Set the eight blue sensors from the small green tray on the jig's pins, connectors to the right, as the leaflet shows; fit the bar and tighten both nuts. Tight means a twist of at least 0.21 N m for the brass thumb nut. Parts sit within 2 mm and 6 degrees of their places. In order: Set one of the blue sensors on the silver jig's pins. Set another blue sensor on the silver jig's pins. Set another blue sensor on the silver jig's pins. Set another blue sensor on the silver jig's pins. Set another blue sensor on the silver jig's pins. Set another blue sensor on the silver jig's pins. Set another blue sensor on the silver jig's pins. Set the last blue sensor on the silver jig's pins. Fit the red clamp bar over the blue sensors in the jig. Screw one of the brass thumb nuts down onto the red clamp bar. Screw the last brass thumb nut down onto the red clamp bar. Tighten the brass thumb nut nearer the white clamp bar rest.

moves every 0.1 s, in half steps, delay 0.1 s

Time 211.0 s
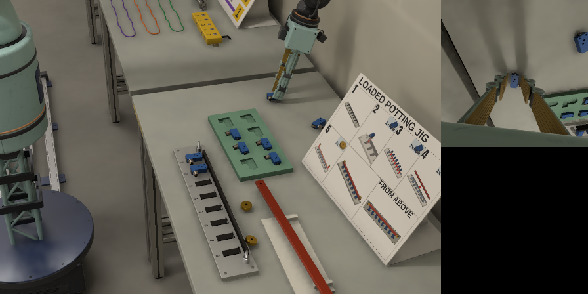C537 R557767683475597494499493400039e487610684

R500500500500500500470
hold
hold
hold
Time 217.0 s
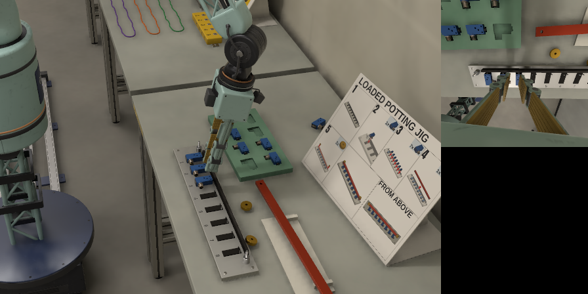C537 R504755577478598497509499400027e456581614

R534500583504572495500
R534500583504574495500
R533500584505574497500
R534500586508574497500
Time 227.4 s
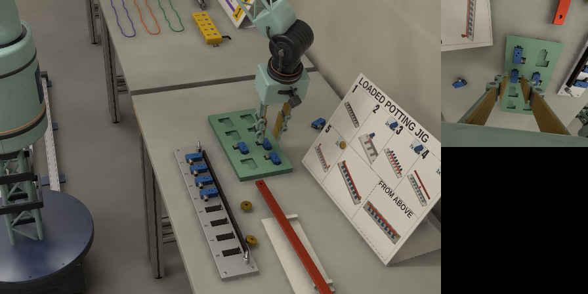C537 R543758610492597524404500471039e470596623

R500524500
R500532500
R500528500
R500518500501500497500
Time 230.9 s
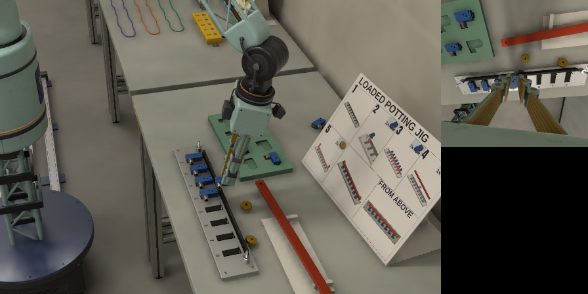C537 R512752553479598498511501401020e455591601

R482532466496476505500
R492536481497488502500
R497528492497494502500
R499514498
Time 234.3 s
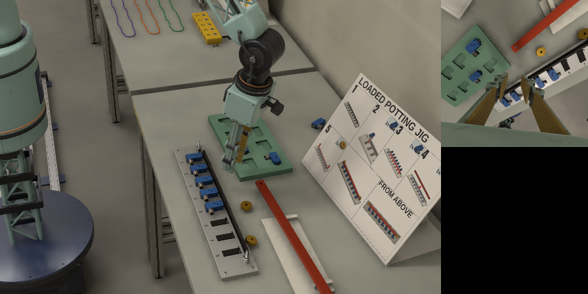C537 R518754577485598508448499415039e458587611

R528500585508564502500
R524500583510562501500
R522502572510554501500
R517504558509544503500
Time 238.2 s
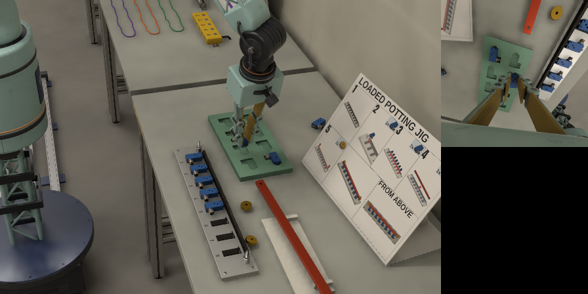C537 R524752596492598520412502452020e459584616

R482500406493442497500
R481502404493440497500
R480502402493440500500
R480502402494440502500
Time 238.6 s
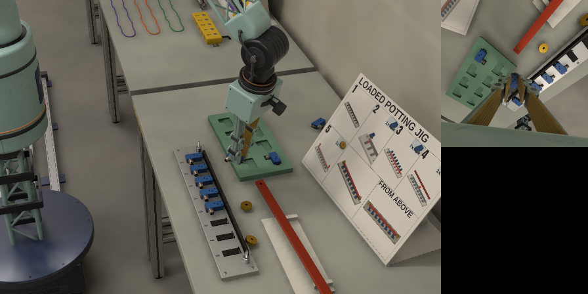C537 R521751576487598514440503420020e457587609

R480502405494440502500
R480502405492442503500
R481502404493442504500
R482502406494442506500
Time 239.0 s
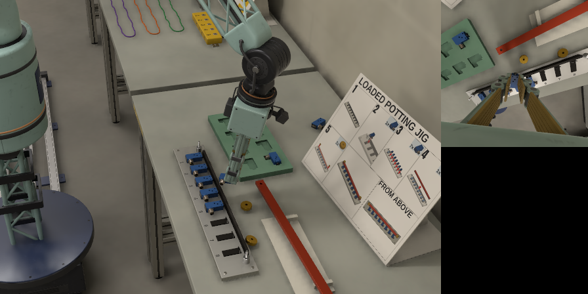C537 R516751555482598505480501402020e456592601

R480504410497444507500
R484512422497450507500
R488524438496460505500
R493534461495476503500
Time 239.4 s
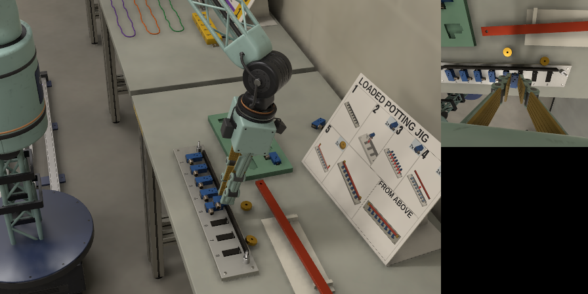C537 R513753538477597498518502402020e455598594

R495536479497488502500
R499528491497494502500
R499514498
hold
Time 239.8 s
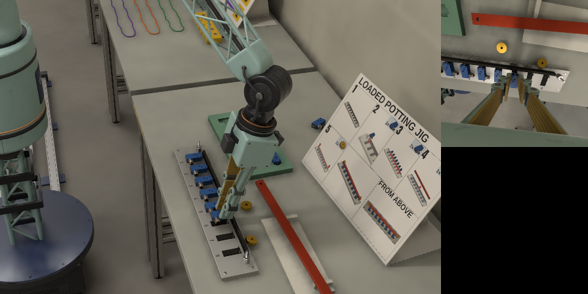C537 R512759533476597494527501404020e457603592

R500502500499500498500
hold
hold
R500506500
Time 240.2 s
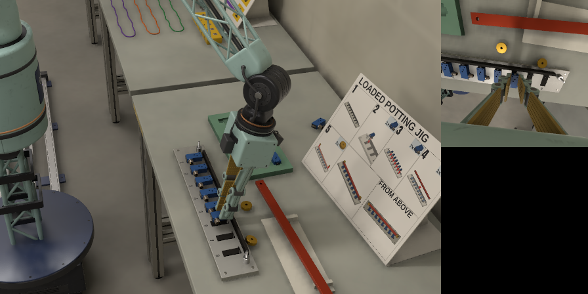C537 R512759534476597493527500404020e457603592

R498510501500502500500
R498516501
R500516500500502500500
R502516499
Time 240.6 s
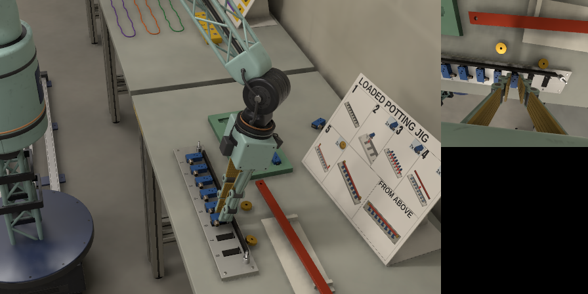C537 R512762534476597494526500403020e458605592

R500512500500500500515
R500504500500500500506
hold
R500502500
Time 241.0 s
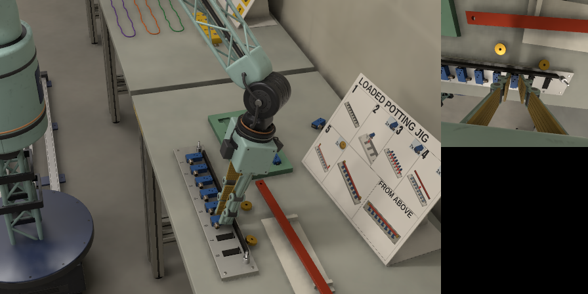C537 R512764534476597494525500403027e458606591

hold
hold
hold
R500496500
R501490502
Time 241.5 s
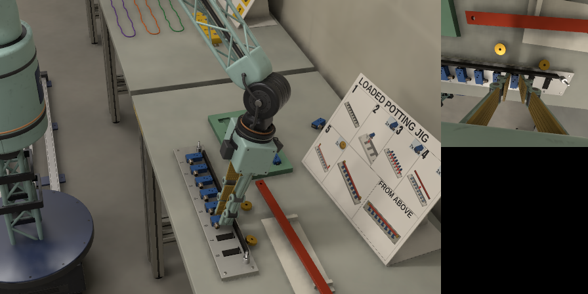C537 R512764534476597494525500403027e458606591

R502476503
R507462510499498498500
R519460528501496497500
R533466550502494499512
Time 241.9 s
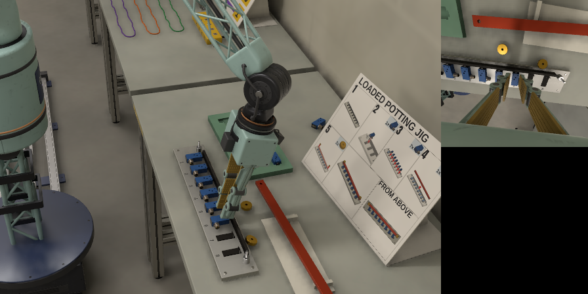C537 R513757536477597493527500404027e457601594

R549482573502492499500
R559494591502490499500
R566500598501488497500
R570500600501486497500
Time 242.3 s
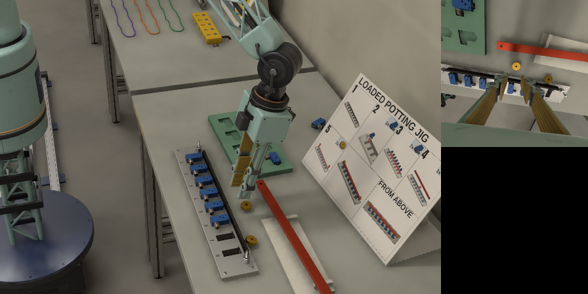C537 R523754552479597492533500406039e461598603

R569498603501486497500
R569500603502488496500
R568500601501488494500
R568500601501488494500
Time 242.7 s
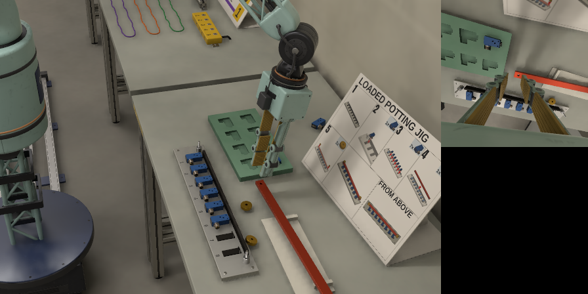C537 R538754574481598490542499409039e469598617

R568500601502486496500
R568500601502486496500
R569500603501488494500
R568500604501488494500
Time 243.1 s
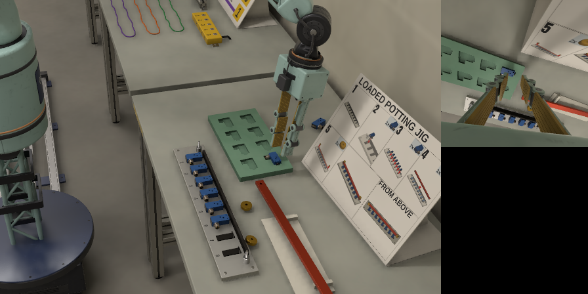C537 R553754595485598488551497414039e475600632

R568502601501486494500
R570502600502486496500
R568500601502488496500
R569500603501488494500
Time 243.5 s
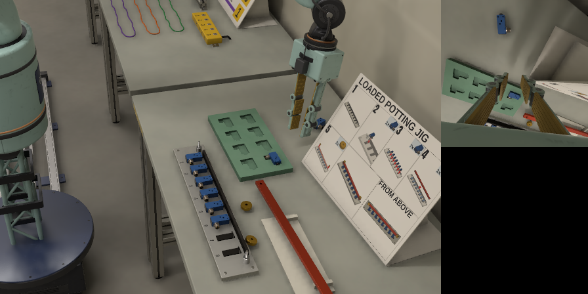C537 R568754617488598486559496419039e481604646

R568500601499488496500
R565500596499488496500
R557510585499488496500
R546514568501490494500
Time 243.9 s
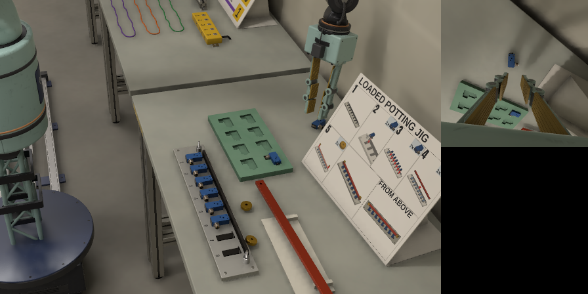C537 R582754639490598484566495425039e487612660

R530524545
R516530520502496496500
R506524506
R501514502
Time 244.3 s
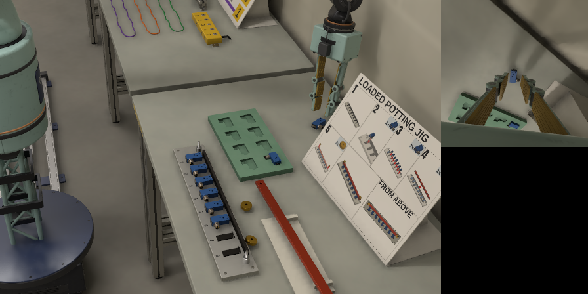C537 R587760647492598484569494428039e491619667

hold
hold
hold
hold
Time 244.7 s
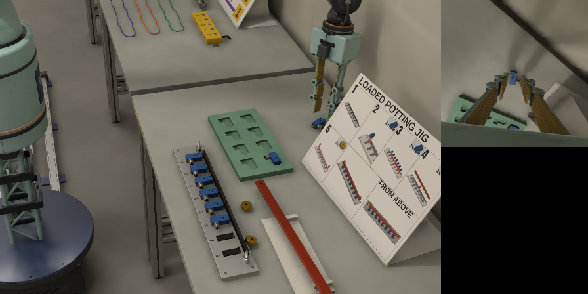C537 R587760647493599485569493428039e490619667

R500506500
R500514500
R500526500
R498532501
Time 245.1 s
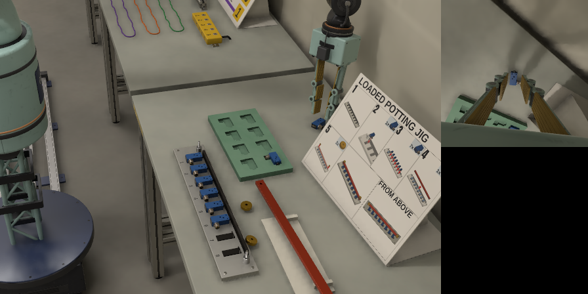C537 R587762647493599485569494428039e491619667

R500526500
R500516500
R500506500
hold
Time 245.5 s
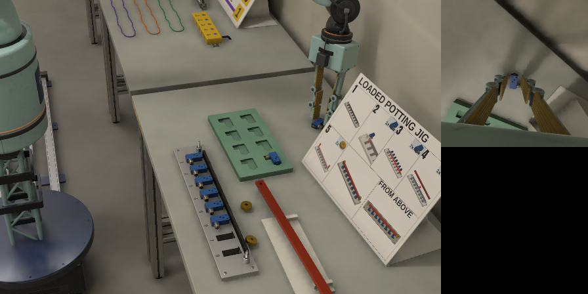C537 R587767647493599485569493428039e492623667

hold
R500500500500500500470
hold
hold
hold
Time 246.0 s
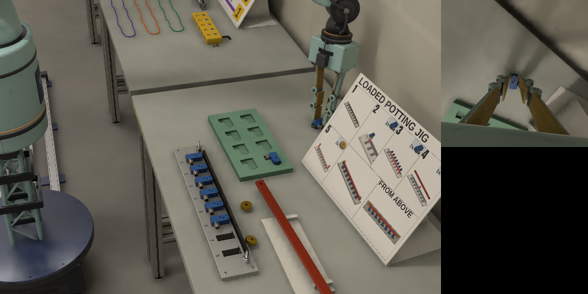C537 R587767647493599485569493428020e492623667

hold
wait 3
R500496500
R500488500
R499468498
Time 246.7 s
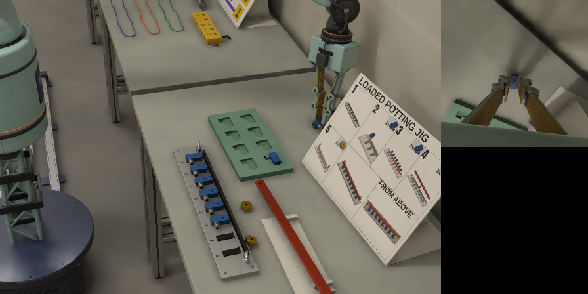C537 R587766647493599485569493428020e492622667

R494450492
R484438472500504500500
R472440451501506502500
R456458424502510503500
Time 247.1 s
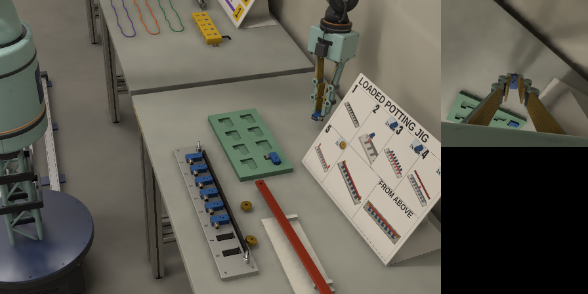C537 R584754642494599484567492426020e487612664

R444480403502512503500
R438496390502512503500
R436498387502512503500
R433498386502514503500
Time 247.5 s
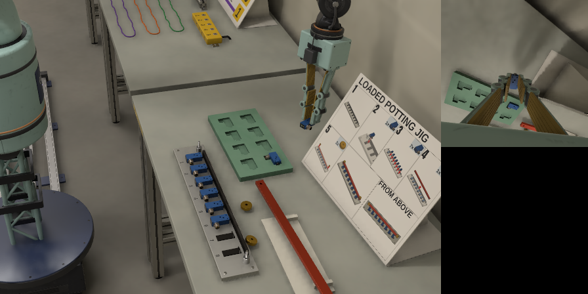C537 R573752622492599487562494421020e483605653

R433500386501514502500
R436500387499512503500
R436498387499512503500
R436500387499512503500
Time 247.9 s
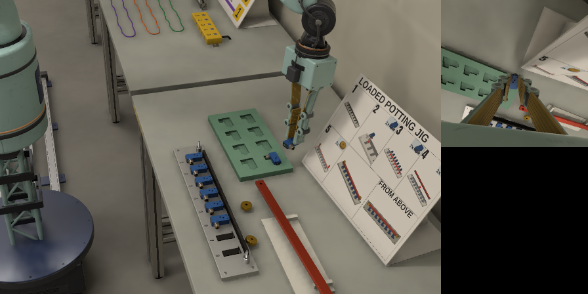C537 R559752598491599489554496416020e476599637

R433500386499512503500
R433498386499514503500
R436498387499514503500
R436500387499512503500
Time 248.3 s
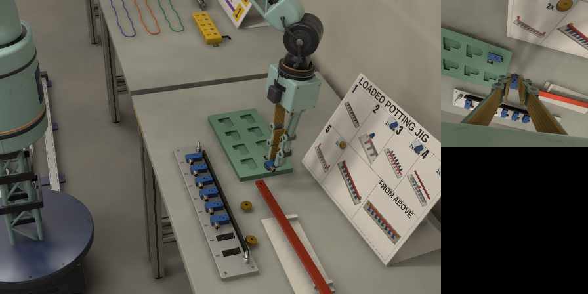C537 R545752574489599492545497411020e469596621

R436502387499512503500
R436500387499512503500
R434498388499512503500
R434500388499512503500
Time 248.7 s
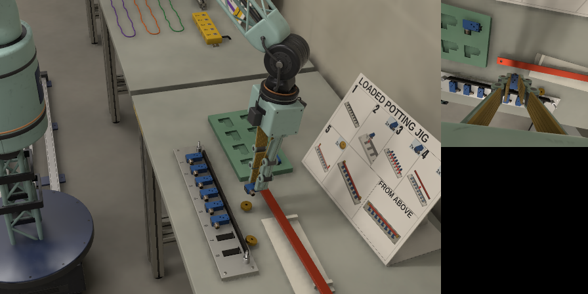C537 R531752549487599494537499407020e462597605

R438502390499512503500
R444508403499512503500
R453518419497510502500
R469530446
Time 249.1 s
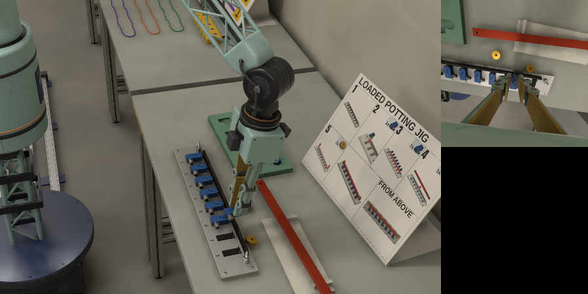C537 R518753527486599497528502404020e454601590

R484536472497502502500
R496530491
R501518497
R501504502
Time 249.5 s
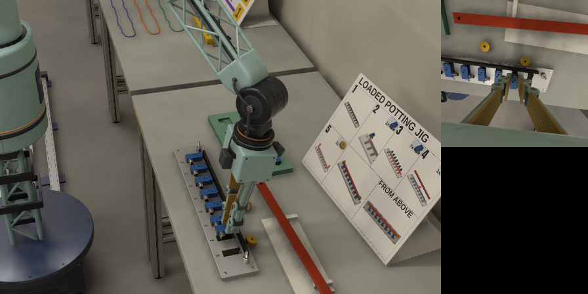C537 R515759521484599497527501404020e453607584

R501502502499500498500
hold
hold
hold
hold
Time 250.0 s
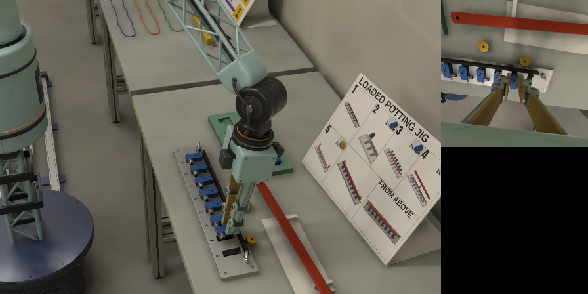C537 R515760521485599496527500404020e453607584

hold
R499500503
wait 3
R500504500
R502508499
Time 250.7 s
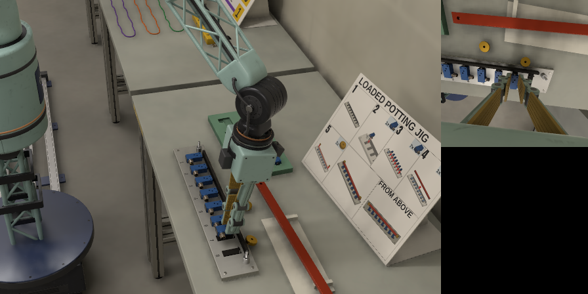C537 R515760522485599496527500404020e453606585

R502514499
R500518500
R500516500
R500512500500500500514
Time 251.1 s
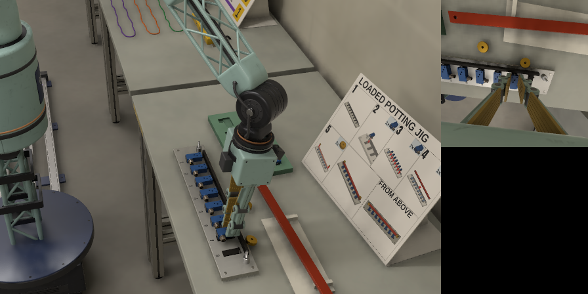C537 R515762521485599496527500404020e454608584

R500504500500500500506
hold
R500500500
hold
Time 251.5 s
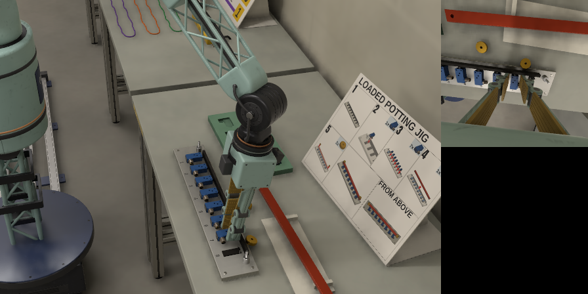C537 R515764521485599496527500404027e455609584

hold
R500496500
R500490500
R501476504
R504464509500506500500
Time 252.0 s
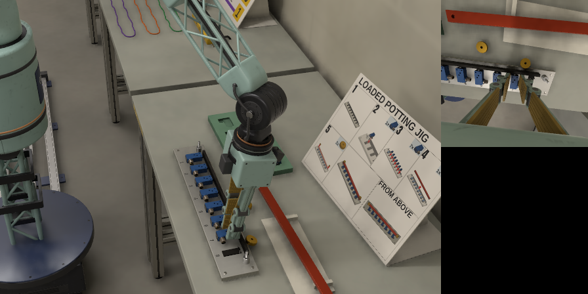C537 R515763521485599496527500404027e454608584

R512460525502516499500
R519466543502526499511
R529480565502538499500
R538492578503548498500
